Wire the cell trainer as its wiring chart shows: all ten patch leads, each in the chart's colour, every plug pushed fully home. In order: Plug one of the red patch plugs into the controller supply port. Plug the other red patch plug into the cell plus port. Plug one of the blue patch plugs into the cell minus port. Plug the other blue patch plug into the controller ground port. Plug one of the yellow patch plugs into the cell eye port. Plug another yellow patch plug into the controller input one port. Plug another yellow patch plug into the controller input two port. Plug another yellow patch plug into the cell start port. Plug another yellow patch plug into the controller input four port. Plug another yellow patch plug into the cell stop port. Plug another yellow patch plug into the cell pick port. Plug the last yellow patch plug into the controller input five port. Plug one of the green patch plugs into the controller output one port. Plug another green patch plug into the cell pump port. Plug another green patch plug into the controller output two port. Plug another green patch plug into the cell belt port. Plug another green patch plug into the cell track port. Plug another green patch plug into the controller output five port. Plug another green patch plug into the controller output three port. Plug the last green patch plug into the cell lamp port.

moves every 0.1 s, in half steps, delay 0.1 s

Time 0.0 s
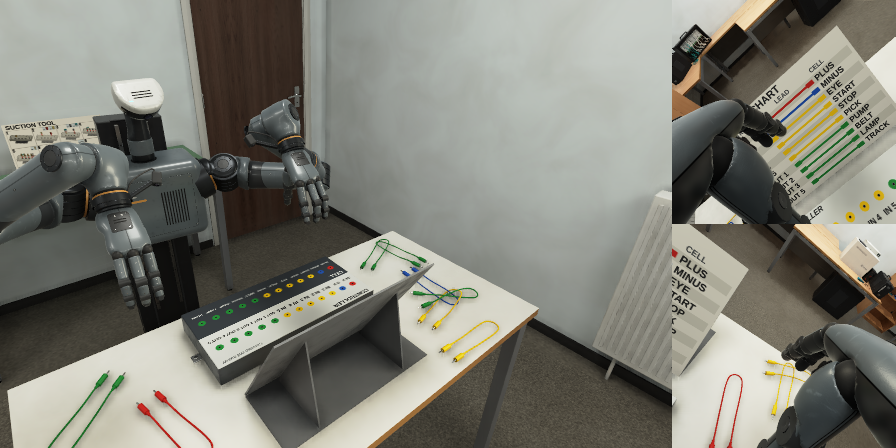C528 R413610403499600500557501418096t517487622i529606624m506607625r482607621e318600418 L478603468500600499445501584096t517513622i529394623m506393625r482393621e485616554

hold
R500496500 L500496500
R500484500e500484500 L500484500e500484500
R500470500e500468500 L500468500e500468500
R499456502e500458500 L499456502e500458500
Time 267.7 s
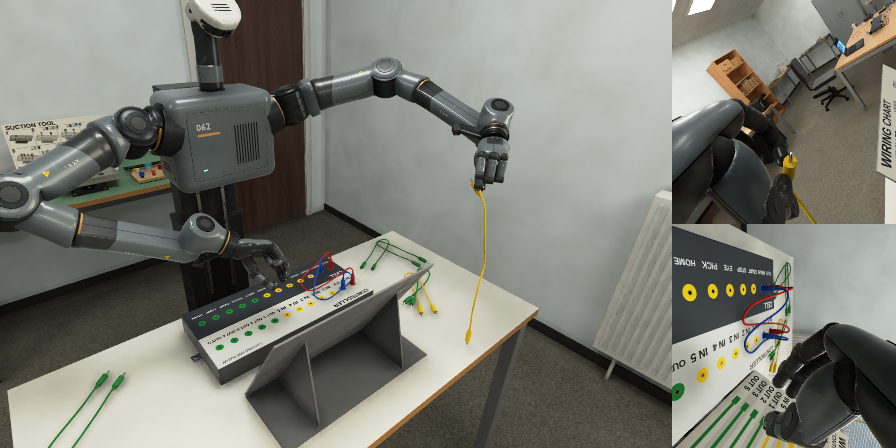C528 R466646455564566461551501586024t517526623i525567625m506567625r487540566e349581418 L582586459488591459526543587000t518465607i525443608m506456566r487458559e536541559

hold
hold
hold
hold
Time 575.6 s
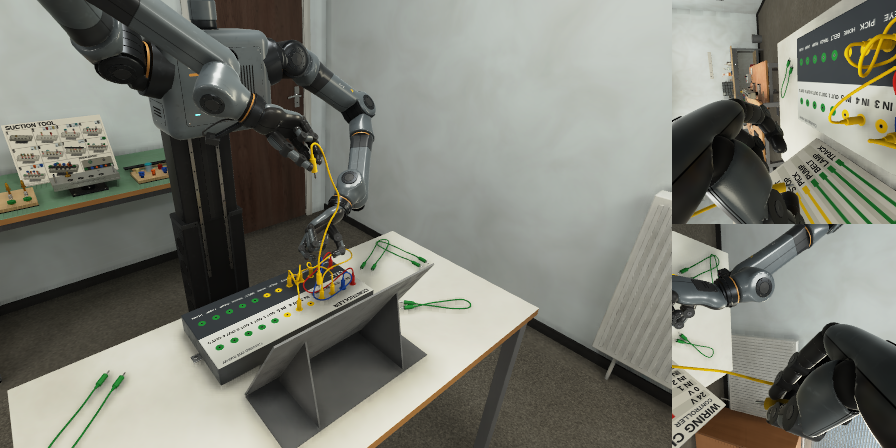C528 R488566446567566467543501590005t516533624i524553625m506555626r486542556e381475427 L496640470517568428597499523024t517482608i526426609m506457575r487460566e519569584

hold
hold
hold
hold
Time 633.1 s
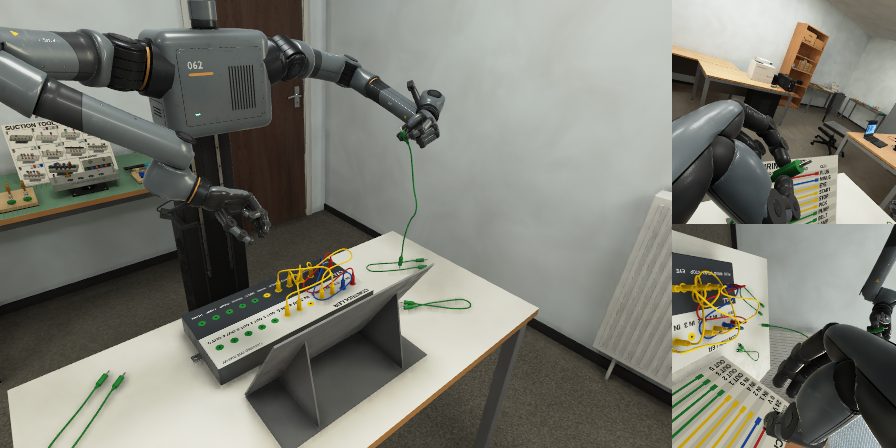C528 R456609447564566461552501586025t517526624i525567625m506567625r487540567e357515414 L545572510427546449452519586001t518467607i525444608m506456566r487458558e507543613

hold
hold
hold
L498488492500502500500
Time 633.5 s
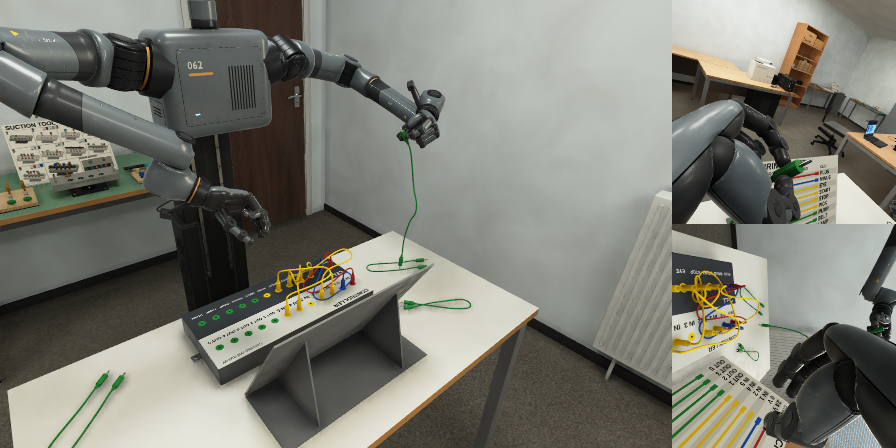C528 R456609447564566461552501586025t517526624i525567625m506567625r487540567e357515414 L545572510427546449452519586001t518467607i525444608m506456566r487458558e507543613

L496472479500506500500
L494460471500508500500
L491456464499510502500t500496499i500503499
L489454460499512502500
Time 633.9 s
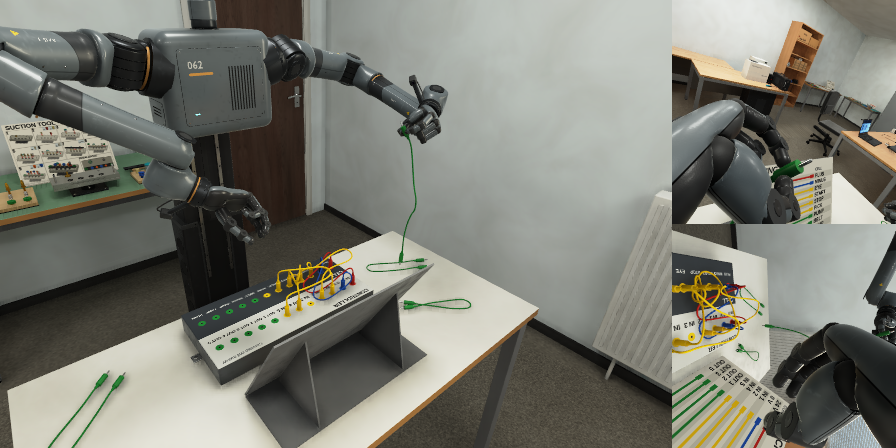C528 R456609447564566461552501586025t517526624i525567625m506567625r487540567e357515414 L545566506425546452455519587001t518467607i525444608m506456566r487458558e510541611

L487452459500512500500
L487452459498510499500
L484456457498510499500
L480458457500512500500e528488470
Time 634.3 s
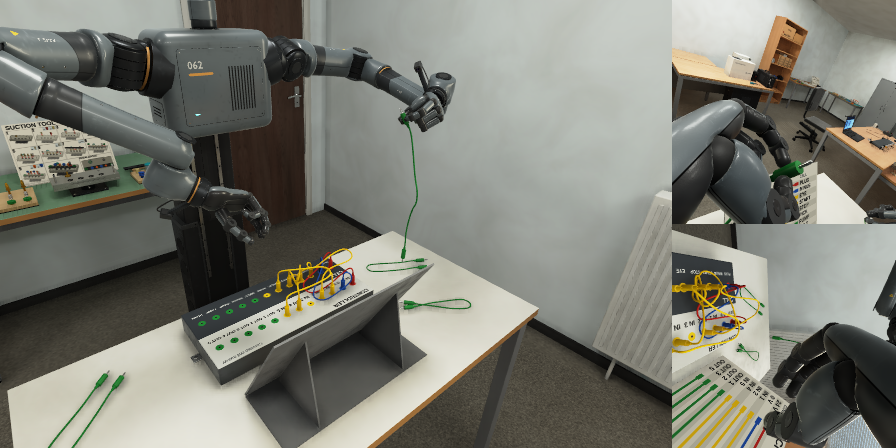C528 R456609447564566461552501586025t517526624i525567625m506567625r487540567e357515414 L542556498421545458463519591000t517467607i525444609m506456566r487458558e517536606

L477458458500512500500
L475462457500510500500
L473464455500510500500
L472466457500510500500
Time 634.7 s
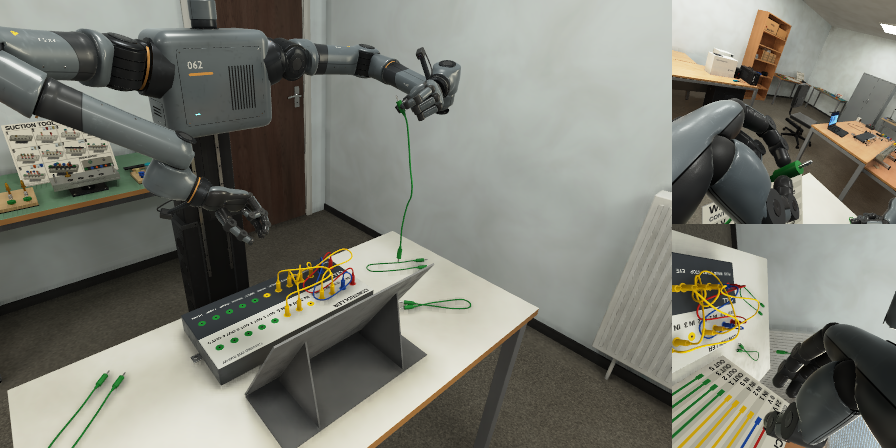C528 R456609447564566461552501586025t517526624i525567625m506567625r487540567e357515414 L537547489418545466472519594000t517467607i525444609m506456566r487458558e522533599

L470466458498510499500
L468470457500510500500
L466472456499510502500
L466474456500510500500
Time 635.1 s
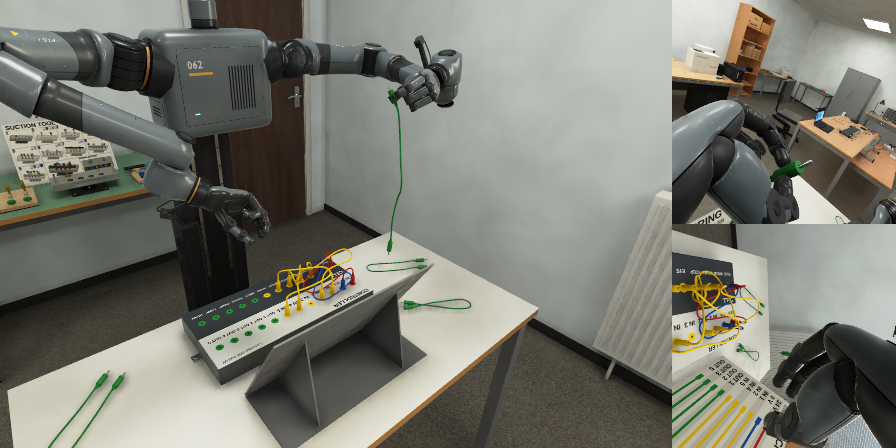C528 R456609447564566461552501586025t517526624i525567625m506567625r487540567e357515414 L531540479415545473480519596000t517467607i525444609m506456566r487458558e528532592

L466476456498510499500
L463476456498510499500
L461478457500510500500
L458480458500510500500
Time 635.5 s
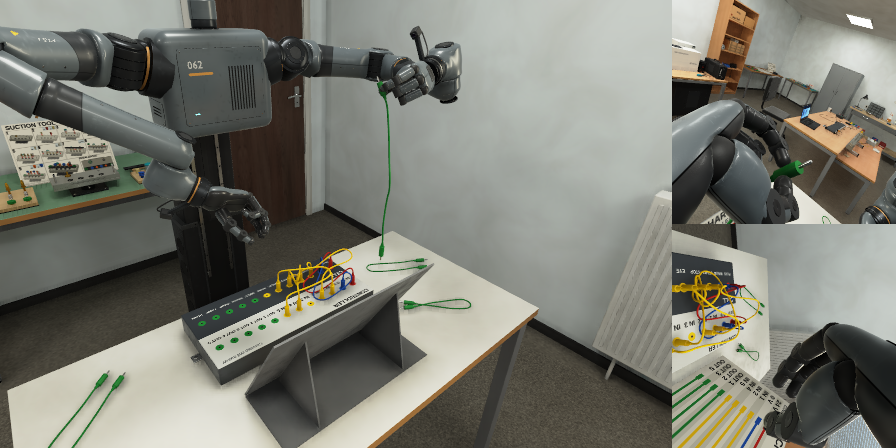C528 R456609447564566461552501586025t517526624i525567625m506567625r487540567e357515414 L523535470413545480488520597000t517467607i525444609m506456566r487458558e532535582

L458482458500510500500
L458484458500510500500
L459486456500510500500e514498450
L459490456500510500500
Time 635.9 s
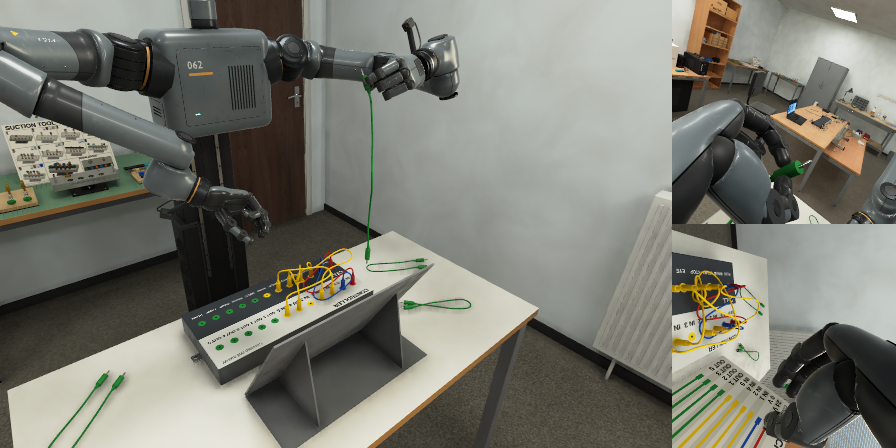C528 R456609447564566461552501586025t517526624i525567625m506567625r487540567e357515414 L514531461411545488496519598000t517467607i525444609m506456566r487458558e536537572

L456490457498510499500e510492452
L456490457498510499500
L458488458500510500500e506490448
L455490458500510500500e505482449
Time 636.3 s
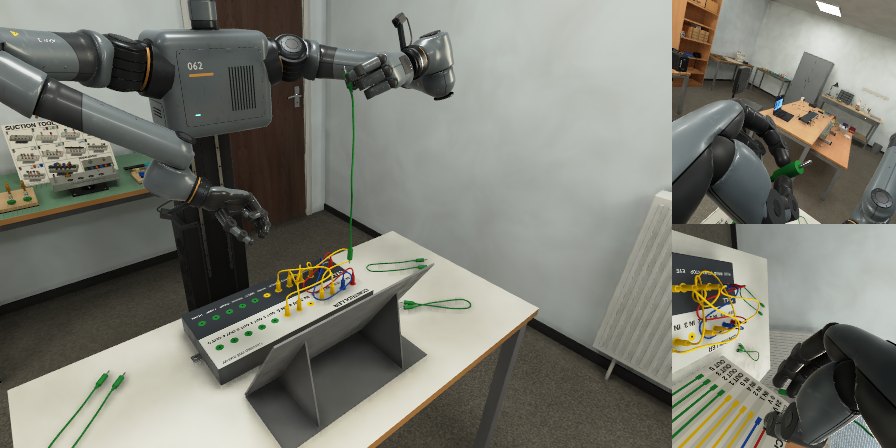C528 R456610447564566461552501586025t517526624i525567625m506567625r487540567e357515414 L505529451411545495504520598000t517467607i525444609m506456566r487458558e539536560

L452490459500508500500
L452492459500508500500
L454492460498510499500e499488448
L461496464498508499500e499480452
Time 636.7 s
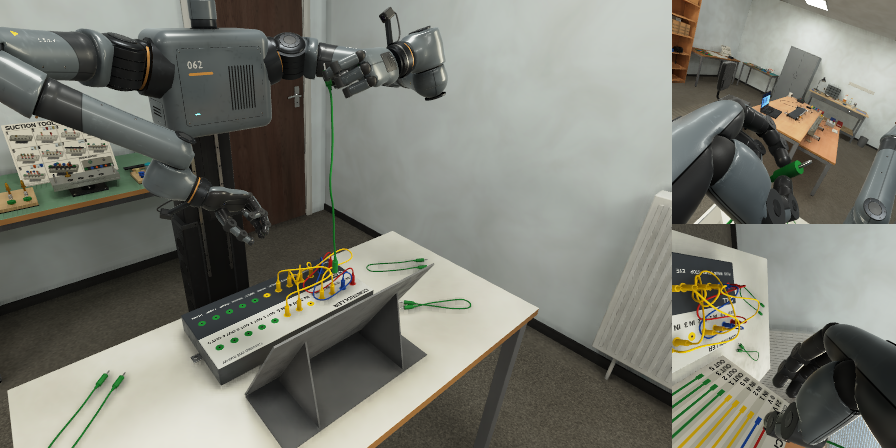C528 R456609447564566461552501586025t517526624i525567625m506567625r487540567e357515414 L495527442411545502512519597000t517467607i525444609m506456566r487458558e539533548

L467496470500506500500
L475498480500504500500
L482500487500504500500
L490500494
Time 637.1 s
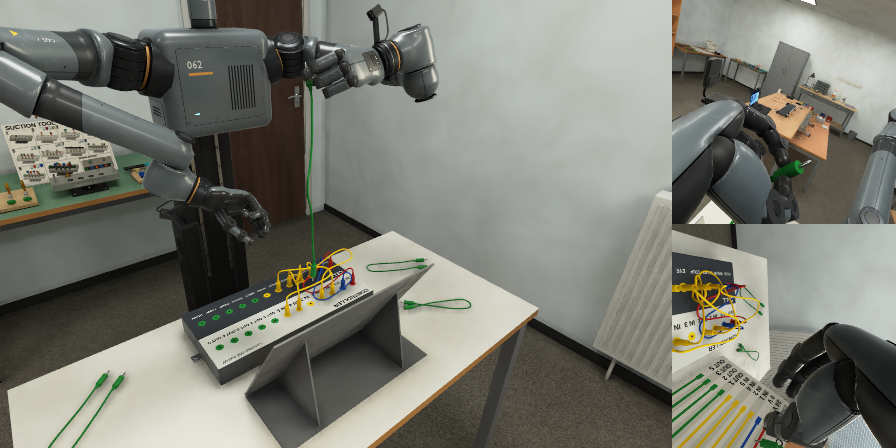C528 R456609446564566461552501586025t517526624i525567625m506567625r487540567e357515414 L488526436411545507518520596000t517467607i525444609m506456566r487458558e539531540

hold
hold
hold
hold
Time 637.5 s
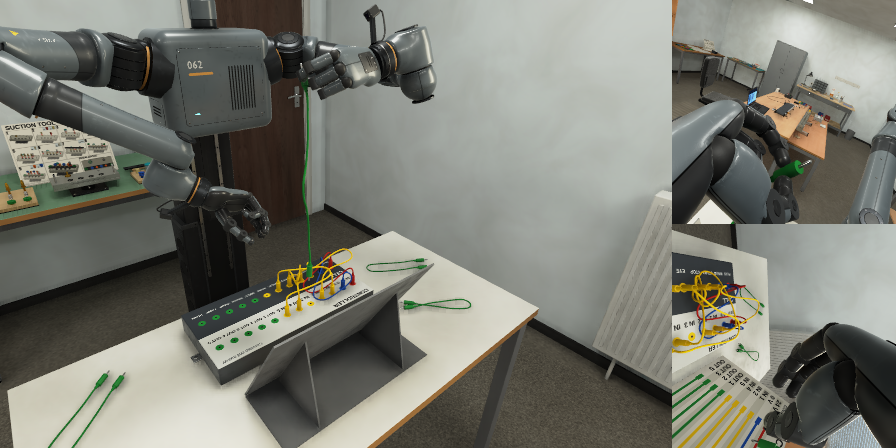C528 R456609447564566461552501586025t517526624i525567625m506567625r487540567e357515414 L486526435411545508519520596000t517467607i525444609m506456566r487458558e538531538

hold
hold
hold
hold
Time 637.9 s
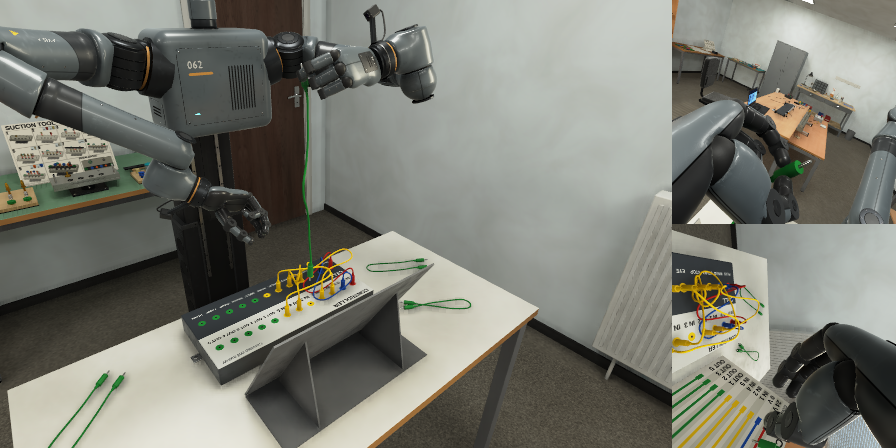C528 R456609447564566461552501586025t517526624i525567625m506567625r487540567e357515414 L486526435411545508518520596000t517467607i525444609m506456566r487458558e538531538

hold
hold
hold
R510506492500498500500t500495500i500504500m500504500
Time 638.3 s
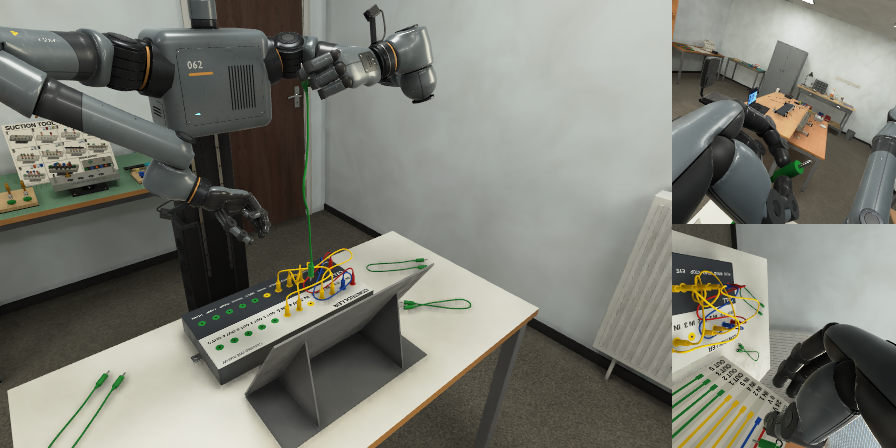C528 R456609447564566461552501586025t517526624i525567625m506567625r487540567e357515414 L486526435411545508518520596000t517467607i525444609m506456566r487458558e538531538

R520514482500494500500t500494500i501506500m500506500e530500490
R533522473502492501500
R543524468502490501500
R546524467501490503500e543516487
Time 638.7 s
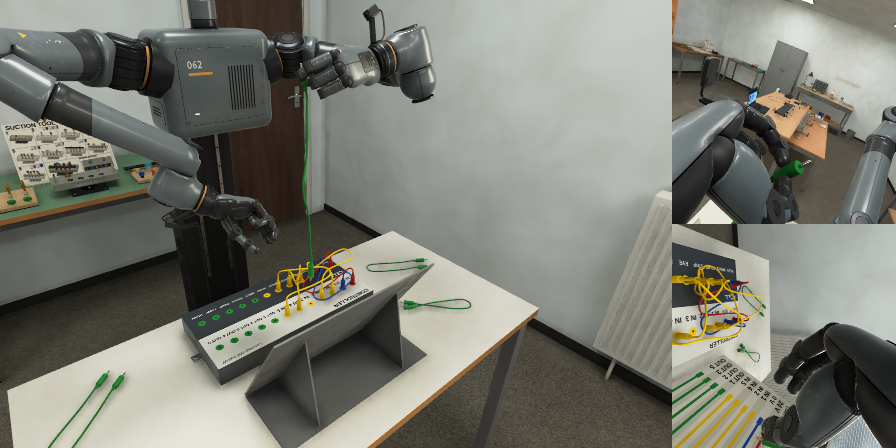C528 R461613442565567464548500588036t516521624i526573625m506573625r487540567e362516412 L486526435411545508518520596000t517467607i525444609m506456566r487458558e538531538

R545520469501490503500
R548516471502490501500
R552512473502490501500
R554508472500490500500
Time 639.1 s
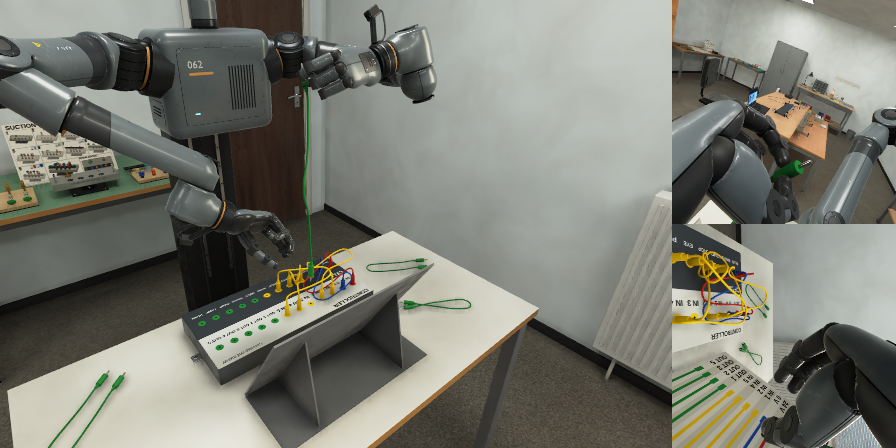C528 R472617436567568470540500591036t516521624i526573625m506573625r487540567e370521409 L487526435411545508518520596000t517467607i525444609m506456566r487458558e538531538

R553506474500492500500e522532495
R547504477
R537500483500498500500
R526498488
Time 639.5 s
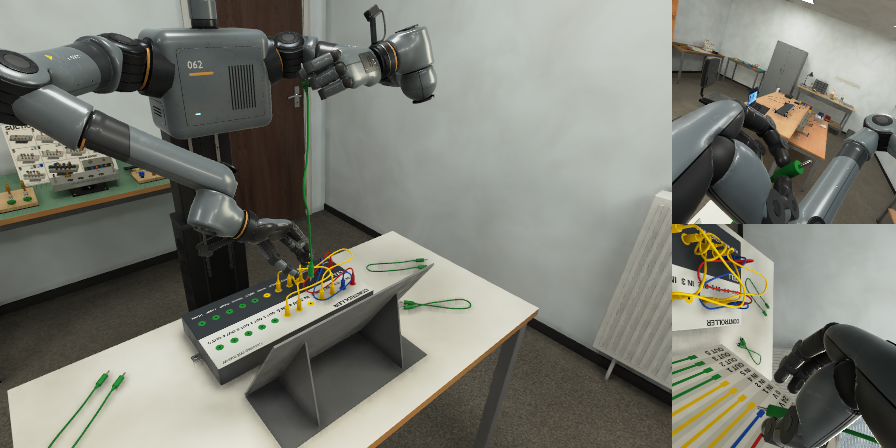C528 R483619430568569474536500593036t516521624i526573625m506573625r487540567e377527408 L487526435411545508518520596000t517467607i525444609m506456566r487458558e538531538

R520498494
R512498496e513498498
Le500500500
hold
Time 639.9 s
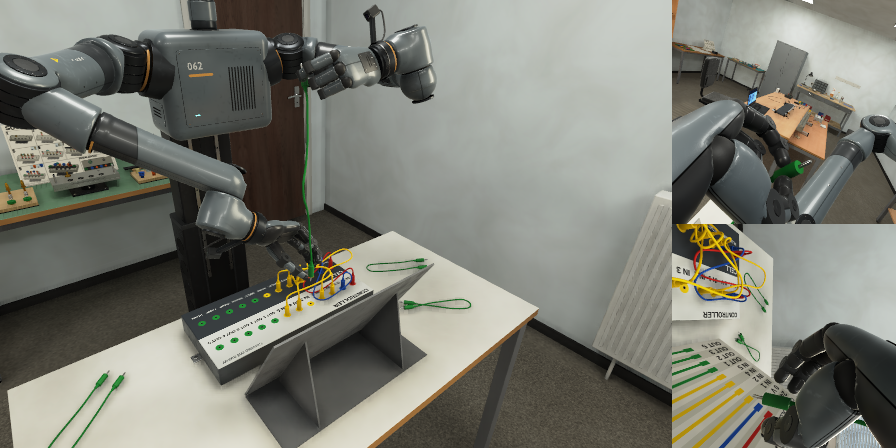C528 R487619429568568474536500593036t516521624i526573625m506573625r487540567e380529408 L486527435411545508518520596000t517467607i525444609m506456566r487458558e538531538

hold
hold
R499500502
R502502501
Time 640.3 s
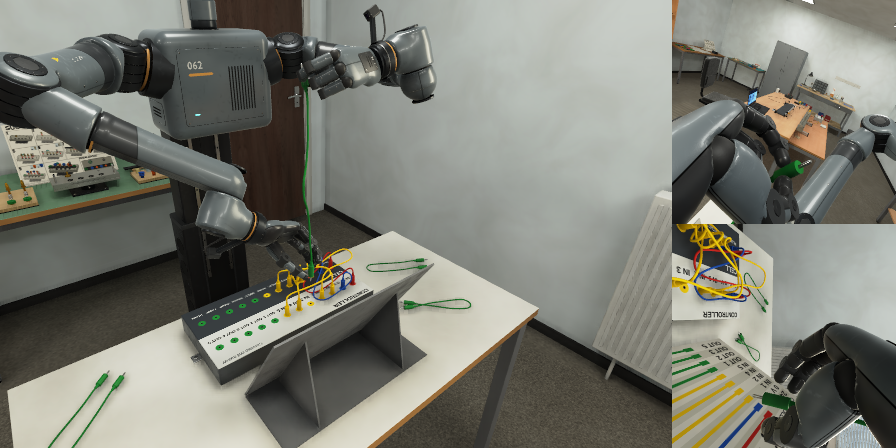C528 R487618429568568474536500593036t516521624i526573625m506573625r487540567e380528408 L486526435411545508518520596000t517467607i525444609m506456566r487458558e538531538

R504504500
R503504499
hold
hold
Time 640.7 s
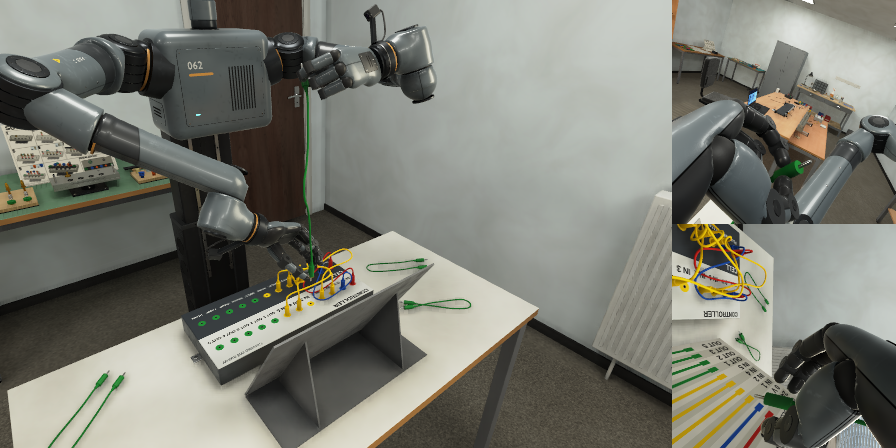C528 R487619429568568474536500593036t516521624i526573625m506573625r487540567e381529408 L487526435411545508518520596000t517467607i525444609m506456566r487458558e538531538

Rt500504500i500497500m500496500
Rt500506500i500495500m500494500
hold
Rt500505500i500495500m500494500
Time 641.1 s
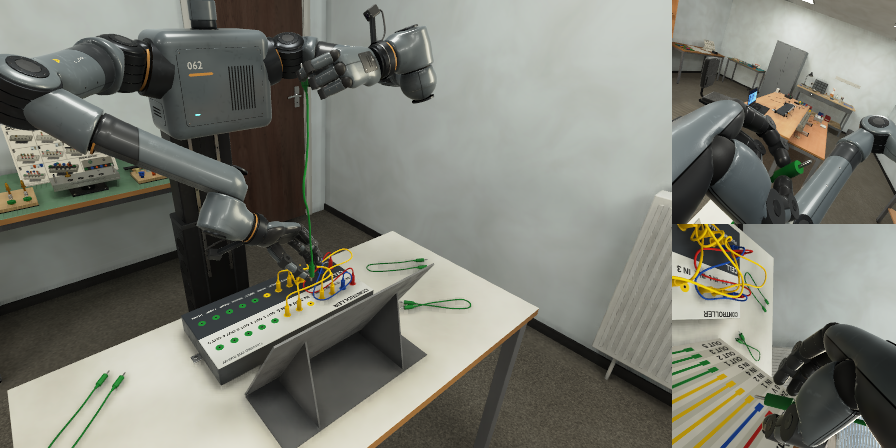C528 R487619429568568474536500593028t517525624i526570625m506569625r487540567e381529408 L486526435411545508518520596000t517467607i525444609m506456566r487458558e538531538

Rt500504500i500495500m500494500
Rt500504500i500495500m500494500
Rt500504500i500495500m500494500
Rt500504500i500495500m500494500
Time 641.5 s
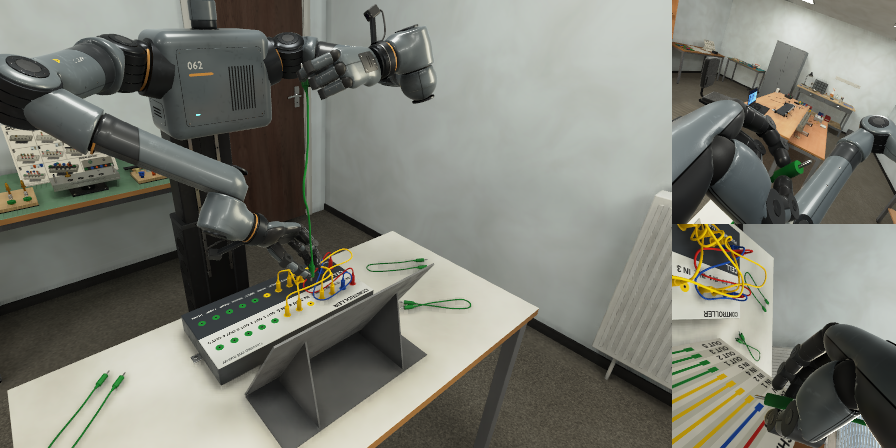C528 R487619429568568474536500593017t517530624i525564625m506562625r487540567e381529408 L486526435411545508518520596000t517467607i525444609m506456566r487458558e538531538

Rt500504500i500495500m500494500
Rt500505500i499495500m500494499
Rt500501500i499495500m500498499
Ri499494500
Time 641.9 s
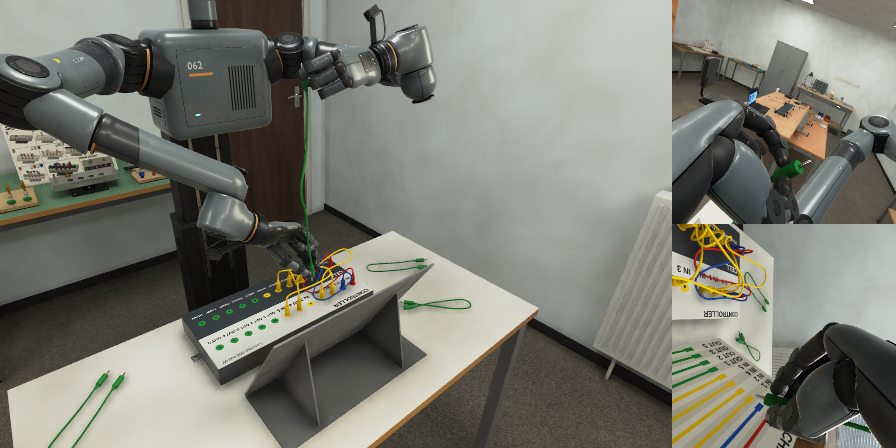C528 R487619429568568474536500593008t517533624i525559625m506556625r487540567e381529408 L486526435411545508518520596000t517467607i525444609m506456566r487458558e538531538

Rt500504499i500498499m500498499 Lt502496498i500504498
Rt501509498i500498499m500496499r500500499
Rt501513497i500496498m500494498r500500497
hold
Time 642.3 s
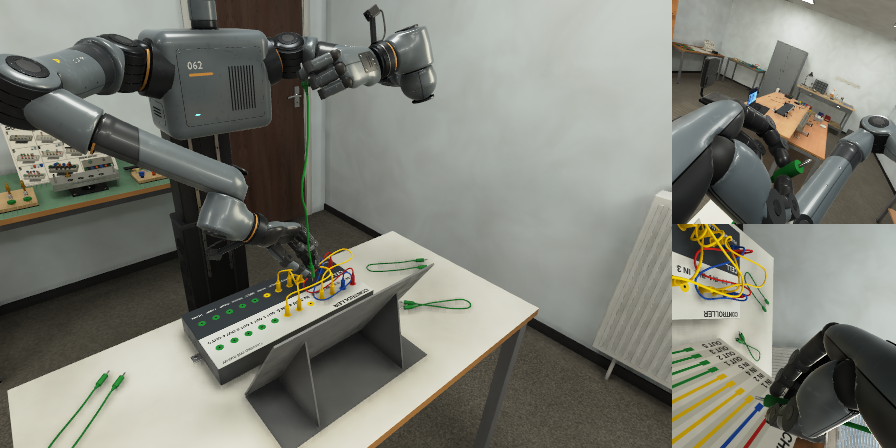C528 R487619429568568474536500593006t517533624i524557625m506556625r487540566e381529408 L486526435411545508518520596000t518467607i525444609m506456566r487458558e538531538

Rt501511497m500493497r500500497
Rr500500497
Rr500500497
hold
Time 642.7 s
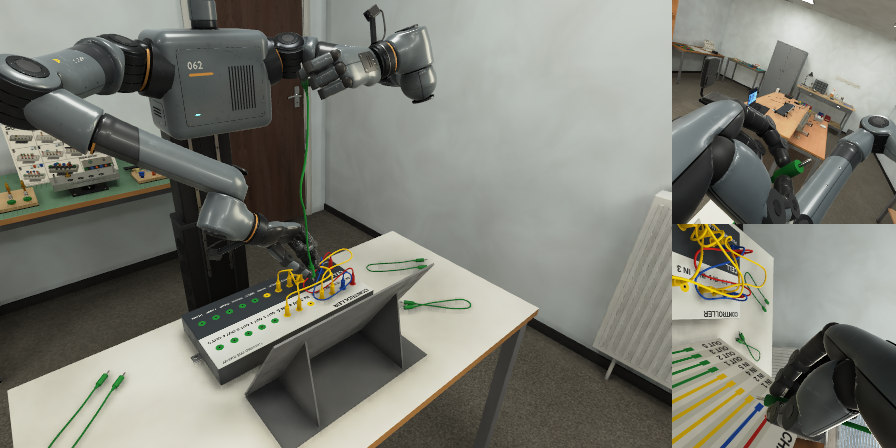C528 R487619429568568474536500593005t517534624i524556625m506556625r487540562e381529408 L486526435411545508518520596000t518467607i525444609m506456566r487458558e538531538

Rr500500497
hold
hold
Rr500501498
R497498501 L510504504497500498500
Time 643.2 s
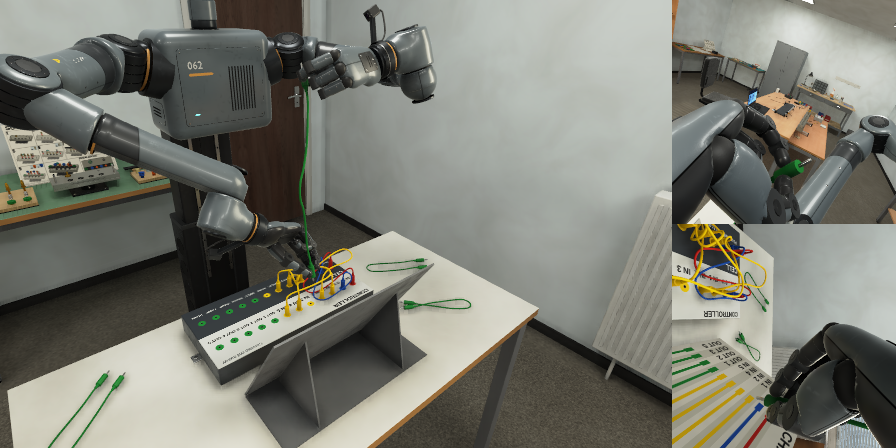C528 R487619429568568474536500593005t517534624i524556625m506556625r487540559e381529408 L486526435411545508518520596000t518467607i525444609m506456566r487458558e538531538

R492492502 L525512509493500493500
R487484502r500501499 L543522515488500485500
R483480504 L553532521484500481500
R481476505 L557542526480500479500
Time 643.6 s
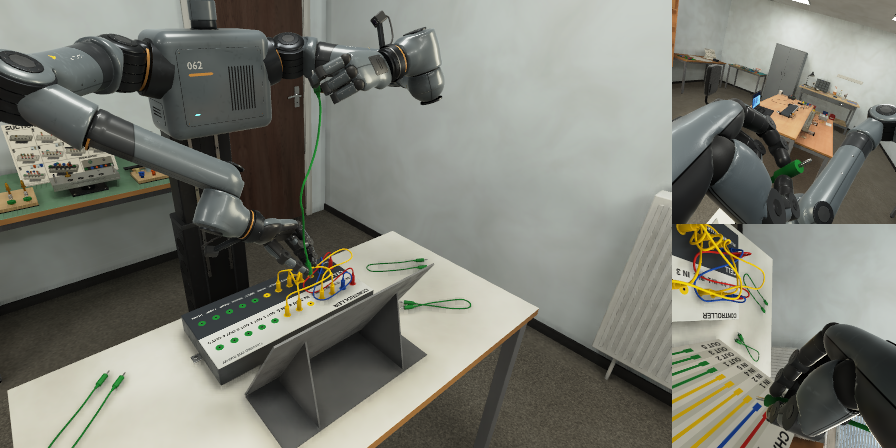C528 R485617429568568474536500593005t517534624i524556625m506556625r487542557e379527408 L493530437415552504520525595000t518467607i525444609m506456566r487458558e539532541

R481474505 L554544526480500479500
R481474505 L551548524480500476500
R482474506499500497500 L546552521480500476500
R483474504 L545556518480502476500
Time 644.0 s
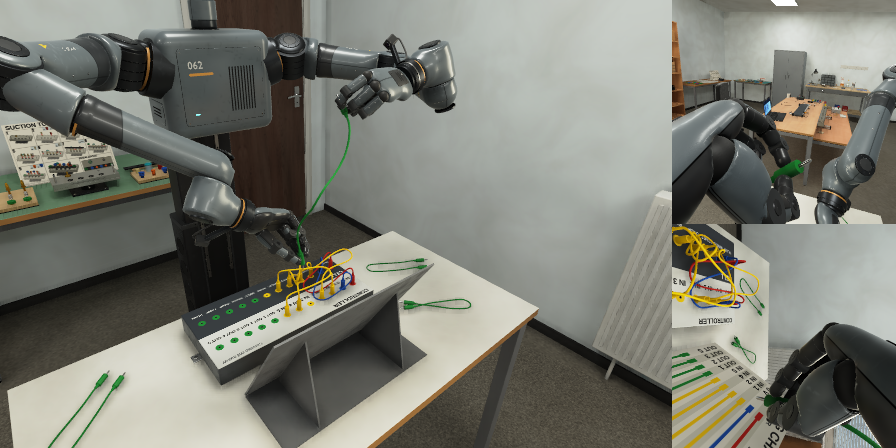C528 R481611430568568474536500593005t517534624i524556625m506556625r487542557e375522409 L505541442425566495525536590000t518467607i525444609m506456566r487458558e539534549

R486472503 L541560518478502475500
R490472505 L538564519479502473500
R491472506 L533564518482504472500
R493472507 L532566517483504473500
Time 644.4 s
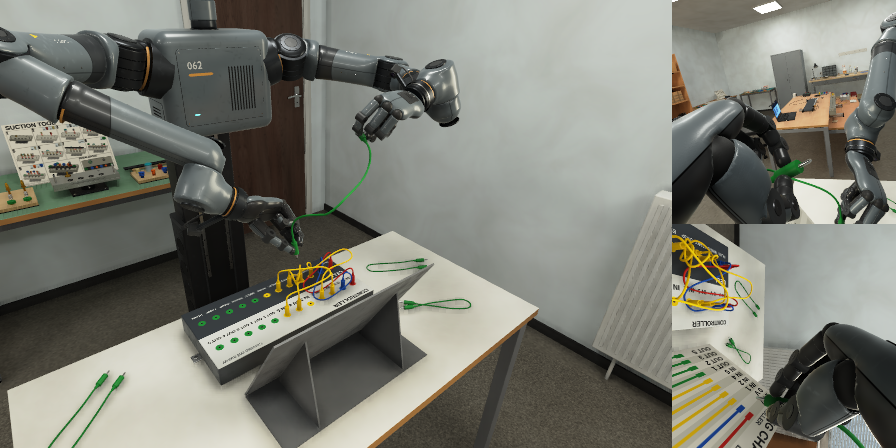C528 R478605431569567474536500593005t517534624i524556625m506556625r487542557e371517410 L514555446439578484534544583000t518467607i525444609m506456566r487458558e539538555

R494470506 L530568516482504475500
R494468506 L524570515482506475500
R494468506 L520574513483506473500
R496470507498500499500 L514576508483504473500
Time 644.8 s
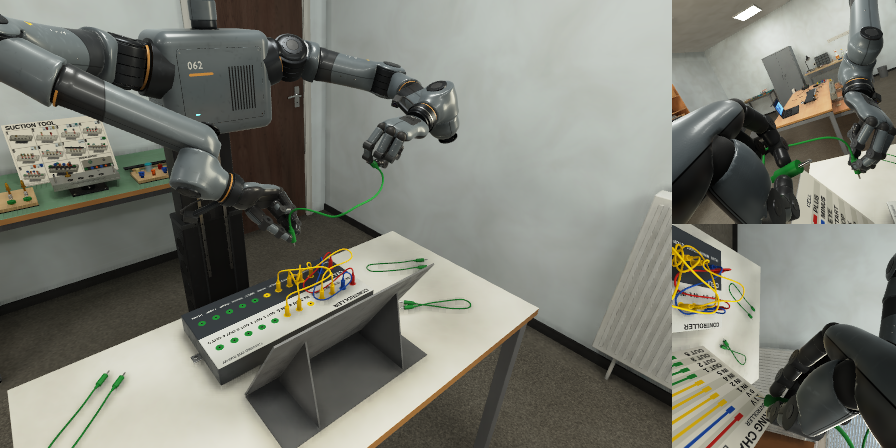C528 R477599432569567474536500593005t517534624i524556625m506556625r487542557e368512411 L521571449454585475546547576000t518467607i525444609m506456566r487458558e537542560

R496470507 L506576506482504472500
R495468504 L497574501483506471500
R496470507 L490574496485508472500
R497470505 L484574495486508473500
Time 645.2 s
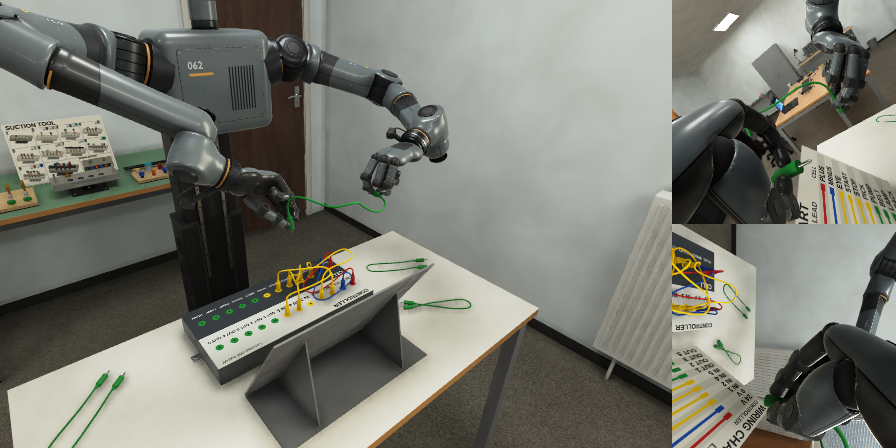C528 R476592434569567473536501593005t517534624i524556625m506556625r487542557e366506413 L522588449471589465559545567000t518467607i525444609m506456566r487458558e535549563

R497470505 L481574493486508473500
R499470506e498472511 L477576491486508473500
R500472507 L477576491485508474500
R500470507 L476574490485508472500
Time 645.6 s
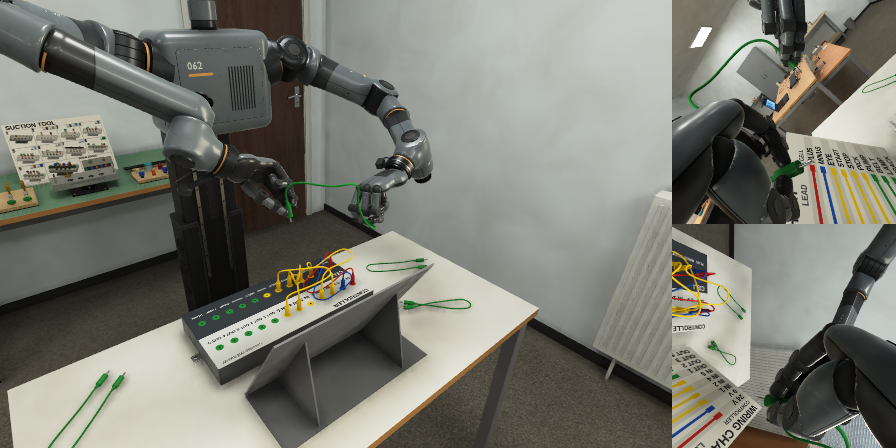C528 R476586435569567473536501593005t517534624i524556625m506556625r487542557e365501415 L519604447487589457571539559000t518467607i525444609m506456566r487458558e533556563

R499470506 L473568486483508471500t501497499
R499468506498500499500 L467560485485510472500
R499468506 L463554484487512471500
R500468504 L461550483486512470500
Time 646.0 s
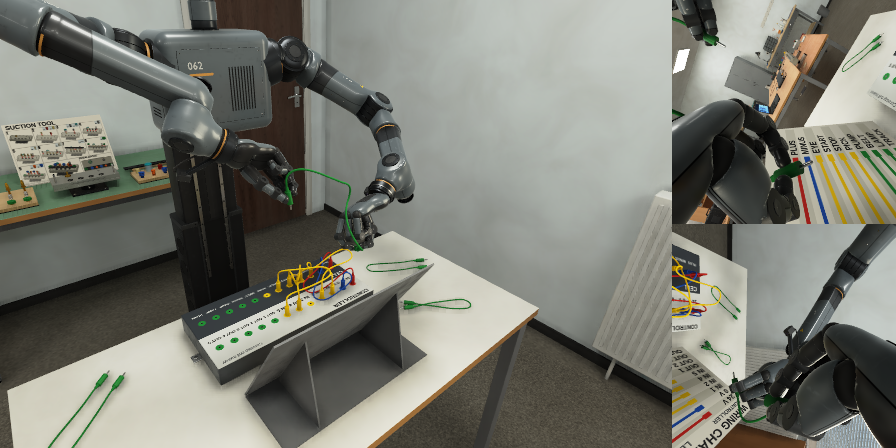C528 R475579436570566473536501593005t517534624i524556625m506556625r487542557e364496417 L513619443502585447582529549000t518467607i525444609m506456566r487458558e529564562

R501468506 L458548484486510470500
R501470506 L454546483487510471500
R501470506 L450544481487512471500
R502472504 L453536481488512474500
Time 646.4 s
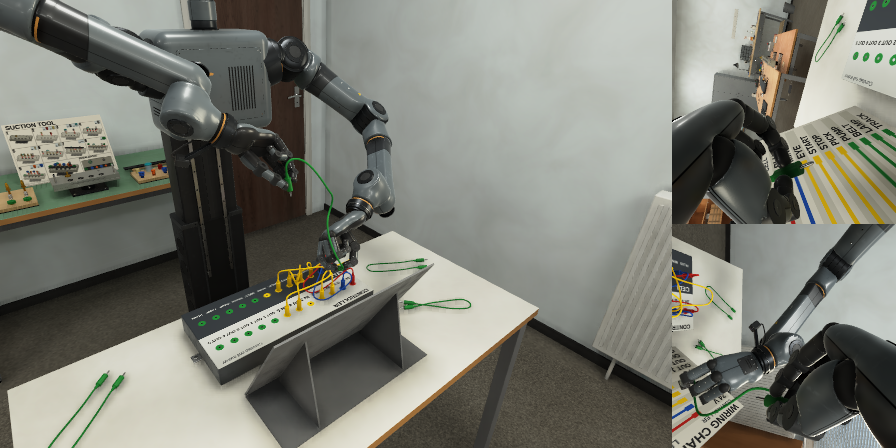C528 R476573437570566472536501593005t517534624i524556625m506556625r487542557e362492420 L506628440514578439590516541000t518467607i525444609m506456566r487458558e526570559

R503474502 L457526483490510478500
R503480502 L462520486493508481500
R503486502 L471514489492506486500
R502492501 L484506492495504492500
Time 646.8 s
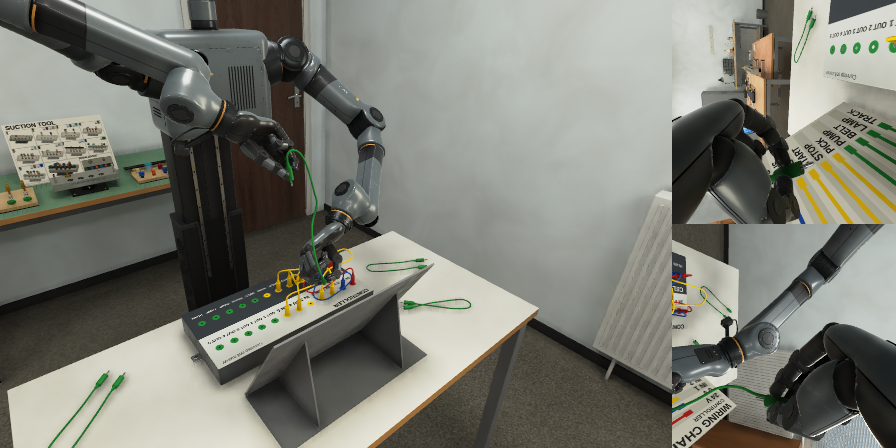C528 R476567438570566473536501593005t517534624i524556625m506556625r487542557e360490421 L496635435523569431595501532000t518467607i525444609m506456566r487458558e524573554

R500496500 L494504499
R500498500
hold
hold
Lt501498500i500502499
